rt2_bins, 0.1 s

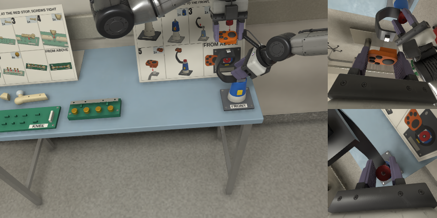R 137 -95 946, 26 58 -77, 91 -42 0, 31. L 135 -42 1099, -34 -1 -94, 3 -100 0, 55. Camera -539 96 1637, 61 7 -79, 1 -100 -8

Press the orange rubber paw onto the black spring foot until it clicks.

0 128 128 128 128 128 128 131 128 128 128 128 128 128 133
